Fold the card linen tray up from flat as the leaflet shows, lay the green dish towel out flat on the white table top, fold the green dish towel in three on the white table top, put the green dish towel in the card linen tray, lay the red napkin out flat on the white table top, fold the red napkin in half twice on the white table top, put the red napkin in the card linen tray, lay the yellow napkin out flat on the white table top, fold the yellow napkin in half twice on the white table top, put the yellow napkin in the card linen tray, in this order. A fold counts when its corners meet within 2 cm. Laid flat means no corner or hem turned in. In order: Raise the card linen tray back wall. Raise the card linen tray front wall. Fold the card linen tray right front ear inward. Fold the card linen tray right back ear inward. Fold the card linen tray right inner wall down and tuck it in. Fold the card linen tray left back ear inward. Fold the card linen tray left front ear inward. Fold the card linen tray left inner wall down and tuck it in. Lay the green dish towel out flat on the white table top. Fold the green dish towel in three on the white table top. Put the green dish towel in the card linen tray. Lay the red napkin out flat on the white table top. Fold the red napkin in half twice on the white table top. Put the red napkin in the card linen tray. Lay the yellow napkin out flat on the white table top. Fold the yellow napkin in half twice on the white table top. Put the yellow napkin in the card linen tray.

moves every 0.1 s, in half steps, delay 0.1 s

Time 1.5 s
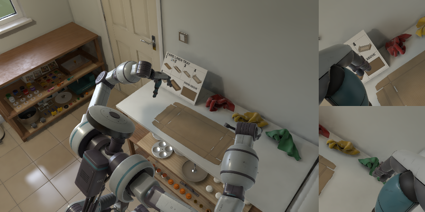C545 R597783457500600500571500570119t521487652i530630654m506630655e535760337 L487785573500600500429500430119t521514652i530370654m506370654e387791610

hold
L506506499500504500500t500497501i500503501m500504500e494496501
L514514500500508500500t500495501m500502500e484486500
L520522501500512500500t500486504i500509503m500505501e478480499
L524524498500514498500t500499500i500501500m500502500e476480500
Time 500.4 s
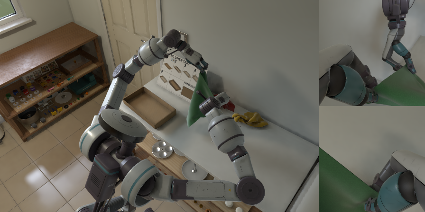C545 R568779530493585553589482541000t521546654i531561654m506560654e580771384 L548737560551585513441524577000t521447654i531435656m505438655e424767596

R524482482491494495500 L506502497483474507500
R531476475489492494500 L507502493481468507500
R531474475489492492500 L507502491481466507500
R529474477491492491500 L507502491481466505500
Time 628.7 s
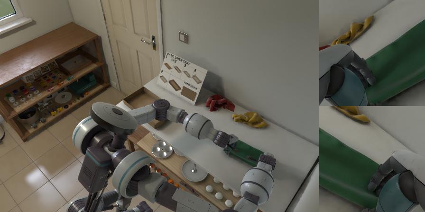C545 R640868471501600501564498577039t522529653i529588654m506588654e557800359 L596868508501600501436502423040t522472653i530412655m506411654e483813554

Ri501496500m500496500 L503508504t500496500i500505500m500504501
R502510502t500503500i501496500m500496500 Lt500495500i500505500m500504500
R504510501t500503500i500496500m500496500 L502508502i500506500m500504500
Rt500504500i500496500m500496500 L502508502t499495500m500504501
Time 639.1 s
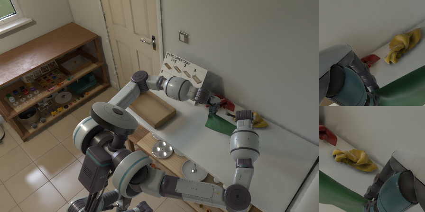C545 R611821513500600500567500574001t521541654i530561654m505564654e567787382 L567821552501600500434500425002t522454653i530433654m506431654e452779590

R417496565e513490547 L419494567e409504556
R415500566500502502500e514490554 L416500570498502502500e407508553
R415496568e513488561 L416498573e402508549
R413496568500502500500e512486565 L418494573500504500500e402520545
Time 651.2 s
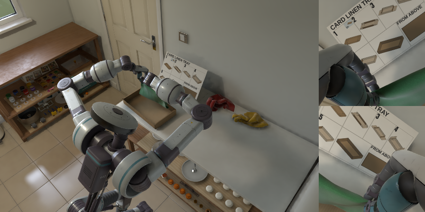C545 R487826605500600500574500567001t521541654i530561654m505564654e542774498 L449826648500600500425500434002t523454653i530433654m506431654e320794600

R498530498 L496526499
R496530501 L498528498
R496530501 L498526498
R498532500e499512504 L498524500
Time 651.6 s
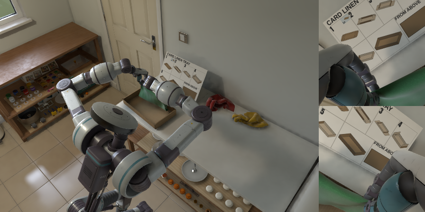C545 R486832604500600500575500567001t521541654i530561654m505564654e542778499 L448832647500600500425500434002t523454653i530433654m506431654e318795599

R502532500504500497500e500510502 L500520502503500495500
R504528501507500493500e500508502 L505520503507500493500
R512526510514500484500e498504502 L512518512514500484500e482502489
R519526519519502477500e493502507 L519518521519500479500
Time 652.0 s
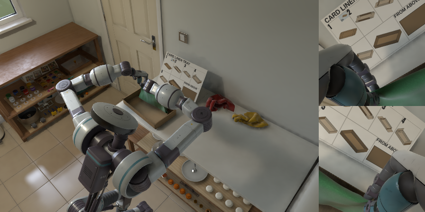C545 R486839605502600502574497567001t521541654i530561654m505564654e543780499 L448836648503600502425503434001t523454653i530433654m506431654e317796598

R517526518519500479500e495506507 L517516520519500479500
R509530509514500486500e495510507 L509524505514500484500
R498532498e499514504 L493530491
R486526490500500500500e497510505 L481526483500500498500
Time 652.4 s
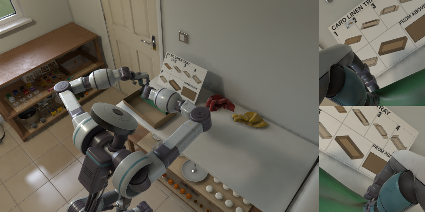C545 R490845608516598513573479565001t521541654i530561654m505564654e542782501 L452841651515598513427520435001t523454653i530433654m506431654e313797596

R479538479495500505500e501522504 L470538474495500505500
R477530479495500505500e500518502 L470532476495500505500
R477532479495500507500e500520502 L472536476495500507500
R479524481495500507500 L479530479495500507500
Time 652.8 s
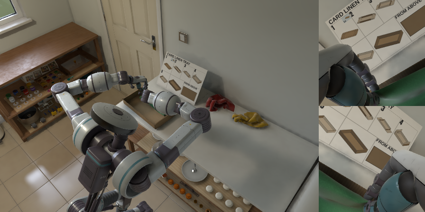C545 R486851605514598512573481565001t521541654i530561654m505564654e541785501 L447847647514598512427518435001t523454653i530433654m506431654e308797592

R481530481493500507500 L479534479493500507500
R481526485493500507500 L481528481493500507500
R481524485493500507500 L481528483493500507500
R483520484493500507500 L481526485495500507500
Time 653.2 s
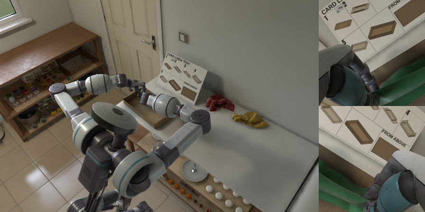C545 R482857601509599508574488566001t521541654i530561654m505564654e542789502 L442854642509599508426512434001t523454653i530433654m506431654e306797590

R486520486495500507500 L482524487495500507500
R486520488495500507500 L483522484493500507500
R488518488493500507500e498506502 L486522486493500507500
R488516488493500507500 L486522486493500507500
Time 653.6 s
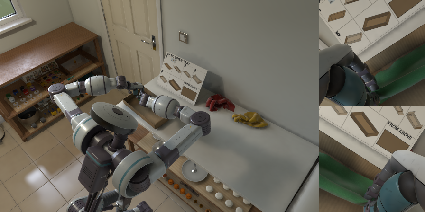C545 R478861598504600504575494566001t521541654i530561654m505564654e542792502 L438859639505600504426506434001t523454653i530433654m506431654e305797589

R488514490495500505500 L486522488495500507500
R488512490495500505500 L486520488495500507500
R489512492495500507500 L488520488495500507500
R491512491495500507500 L490518489495500505500i499510496
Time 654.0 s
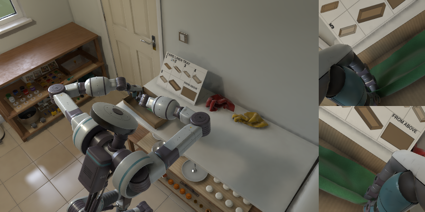C545 R476864595500600500575500566001t521541654i530561654m505564654e542794502 L435863636500600500425500433001t523454653i530433654m506431654e304797589

R495510495
R498504498 L498504498
hold
hold
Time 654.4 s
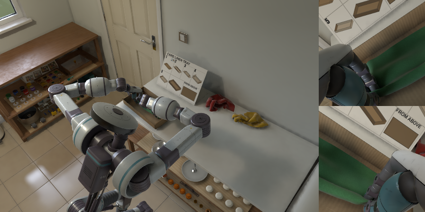C545 R474866594497600498575503566001t521541654i530561654m505564654e542796502 L434866635498600498425497433001t522454653i530433654m506431654e304797589

hold
hold
R502500500
hold
hold
L502500500
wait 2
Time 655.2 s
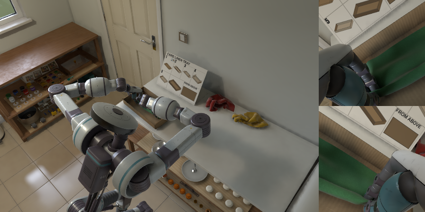C545 R474866594497600498575503566001t521541654i530561654m505564654e542796502 L434866635498600498425497433001t522454653i530433654m506431654e304797589

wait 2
R500500498498500502500t502520494i499490496m501495498 L498500498496500503500t501485495i499509497
R500500498497500505500t501515497i500497499m501499499 L498500498495500505500t500491497i500504498m500501499
R500500498495500505500t501506499i500510502m500506500 L498500498495500507500t499500499i500497500m500498500
R498500498495500505500t500507499i500508501m500504500 L500500498495500507500t499501500i500496500m500498501
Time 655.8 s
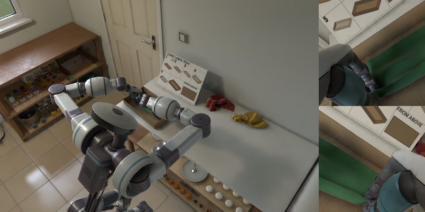C545 R474866594496600496575506566001t521541654i530562655m506565655e542796501 L433866634496600496426494433002t522454653i530432654m506430654e305797589

R497500496495500507500t500503499i500510500m500506500 L498500498495500505500t499506500i500493500m500495501
R497500496495500507500t500506499i500511501m500501500 L498500498495500505500t499504501i500495501m500497501
R497500496495500505500t501502499i501513499m500504500 L498500498497500505500t500506500i500494500m500495500
R498500498495500505500t500497499i500507498m500505500 L498500498497500507500i500497500
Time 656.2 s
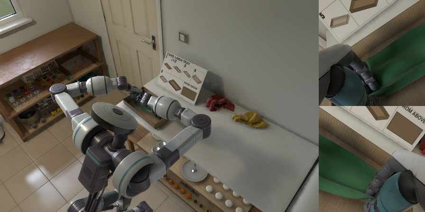C545 R474866593491599493574511566005t521546653i530573656m506570655e543797501 L433866634492599492426489434012t521458653i530426655m506426655e306798591

R493500495495500507500t500493500m500507500 L495500497495500507500i500498500
R489500492493500507500t500493500i500499500 L493500493493500507500
R486500490493500507500m500502500e500498500 L493500493493500507500
R486498490493500507500 L493500493493500507500
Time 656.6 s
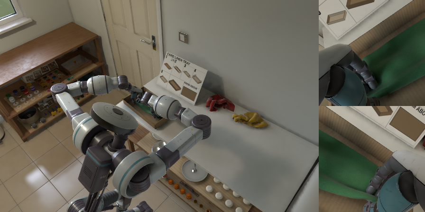C545 R472866592487598488574517565017t521540653i530577655m506577655e543798501 L431866632487599488427483434018t521461653i530423655m506423654e308798592

R488496490493500507500 L493498493493500509500
R488498490491500509500 L493496493491500509500
R490494489491500509500 L493494495491500509500
R490488489493500509500t500499500i500501500m500501500 L493490497493500507500t500501500i500499500m500499500
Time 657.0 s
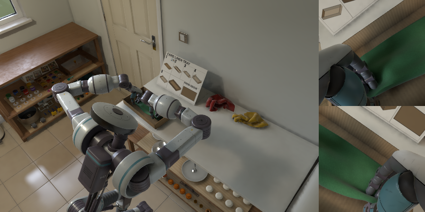C545 R469865589481597483572525564018t521539653i530577655m506577655e543799501 L430865631482597483428475435018t521461653i530423655m506423654e309798593

R492474489 L491474495
R494462487502500500500i500502500 L491458495500500500500t500502500i500498500m500498500
R498454488505500493500t500498500m500501500 L491452497505500495500m500498500
R500454490508500489500m500501500e502460498 L492454501509500491500t500502500i500498500m500498500
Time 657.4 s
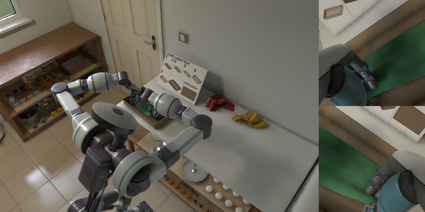C545 R467859587479596483572527564020t521538653i530578655m506578655e544797500 L428859630480596482428473436020t521462653i530422655m506422654e309797593

R505460491508500489500t500498500i500502500m500502500e503460495 L493456505510500488500m500498500
R506462489510500488500 L493460505510500488500t500502500i500498500m500498500
R508466487510500488500t500498500i500502500m500502500 L495464505510500488500
R510466486508500489500 L495466505510500488500t500502500i500498500m500498500
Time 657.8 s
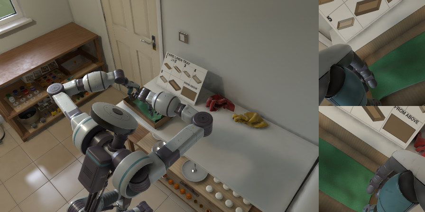C545 R469851585488599489574516565024t521536653i530580655m506580655e544790499 L427850631488599489427484434025t521464653i530420655m506419654e304796589

R510470488509500491500i500501500m500502500 L495470505509500491500m500499500
R510472488507500491500i500501500 L495474507507500491500t500502500m500499500
R511474490507500491500t500499500i500502500 L496476511507500491500i500499500m500499500
R511476490507500491500m500501500 L496478511507500493500i500499500
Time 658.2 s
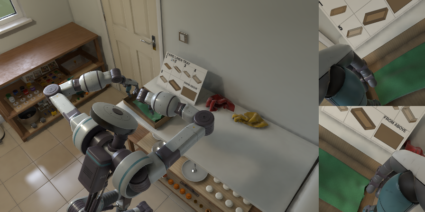C545 R471845583495600495575507566026t521535653i530581655m506582655e546785497 L426844633495600495426493433028t521466653i530418655m506418654e300794585

R509478491507500493500t500498500m500501500e503474491 L495480509507500493500m500499500
R509482493505500493500 L497482507507500493500
R505490495 L499488504
R502496498
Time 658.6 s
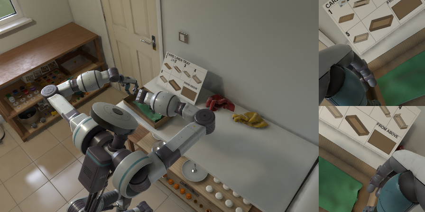C545 R473840581500600500575500566029t521533653i530583655m506583655e546780495 L425840635500600500425500433029t521467653i530417655m506417654e297794582

hold
hold
R512506510496500503500i500501500m500501500 L508508513496500503500t501501500i500499500m500499500
R523512519495500507500t501499500 L518514528493500507500t501502500
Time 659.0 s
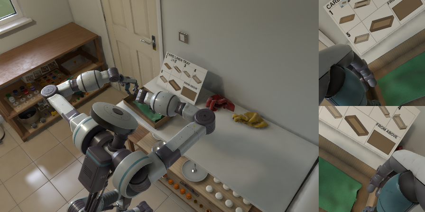C545 R474840581500600500575501566030t521533653i530583655m506583655e546780495 L426840635500600500425500433029t521467653i530417655m506417654e297794582

R535522529492500511500 L529520542490500512500
R540526534490500514500i500501500m500501500 L532522550490500514500i500498500m500499500
R542528536488500514500t500499501m500501500e509522493 L532522550490500514500t500501500m500499500
R538524535490500512500t500499501i500501500m500501500 L531520546490500512500m500498500e562506547
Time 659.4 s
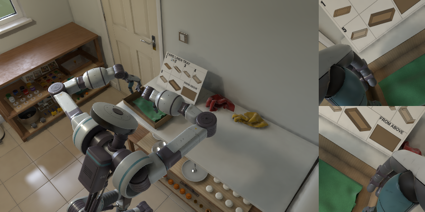C545 R480844587492599493574511566032t521532653i530584655m506584655e548785493 L431844643492599493426489434033t522469653i530415655m506416655e306796590

R533522531491500509500t500499500i500501500m500501500 L528518540492500511500m500499500e557500540
R526518526493500509500 L524512535493500509500
R516514514 L515510520
hold
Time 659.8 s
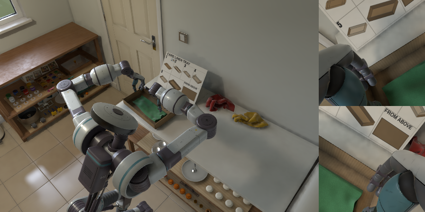C545 R486849593485598486573521565034t521531653i530585655m506585655e549788493 L436848651485598486427479435034t522469653i530415655m506414655e318797599

hold
R498498498500500500500 L496498499500500500500
hold
hold
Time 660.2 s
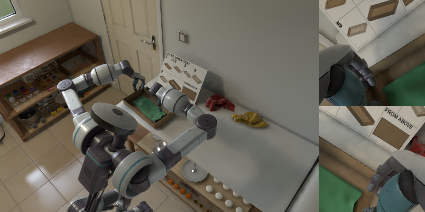C545 R486849592485598486573521565034t521531653i530585655m506585655e549789493 L436848651485598486427479435034t522469653i530415655m506414655e319797599

L502500500
hold
hold
L500498500
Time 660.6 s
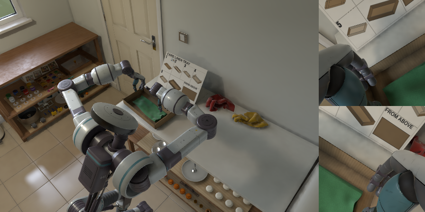C545 R487849593484598486573521565034t521531653i530585655m506585655e549789493 L436848651485598486427479435034t522469653i530415655m506414655e319797599

hold
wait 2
R497502509502500498500t500499500i500501500m500501500 L507504495504500497500t500501500i500499500m500499500
R495506517505500495500 L517508489505500495500t500502500
R491510524507500493500m500501500 L521514489507500493500i500499500
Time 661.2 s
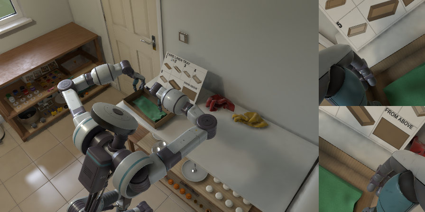C545 R487849593485598487573520565034t521531653i530585655m506585655e549789493 L437848651485598487427480435034t522469653i530414655m506414655e319797599

R489512524507500491500t500499500 L523516488507500491500t500502500i500498500m500498500
R489514522509500491500t500498500i500502500m500502500 L520520487507500491500
R491518522511500490500t500499500i500501500m500501500 L520522485509500491500t500502500
R493524519510500488500t500498500i500502500m500502500 L518526487510500488500i500499500m500499500
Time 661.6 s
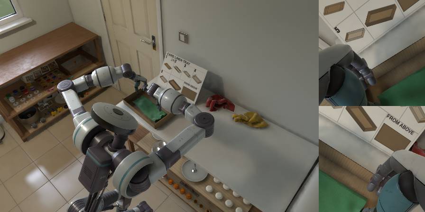C545 R485852598491599491574513566037t521530653i530586655m505587655e546790497 L441851649491599491426487434038t521471653i530412655m505412655e318798599

R493528517510500488500t500499500m500501500e488504514 L515530490510500488500i500499500m500499500
R494530511509500491500t500498500i500502500m500502500e491504509 L507534495509500491500
R497530505507500493500 L503534495507500491500
R500530500505500495500 L502532498
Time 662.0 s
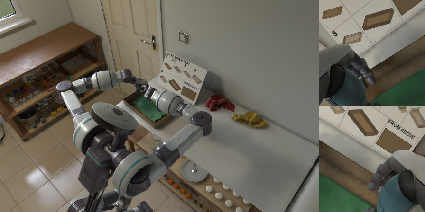C545 R484857602498600498575503566040t521528653i530588655m505589655e543791500 L445857647498600498425497433041t521472653i530411655m505411655e316799597

R502532498 L500530500
R502530500 L500530500
R502528500 L500526500
R500518500 L500516500
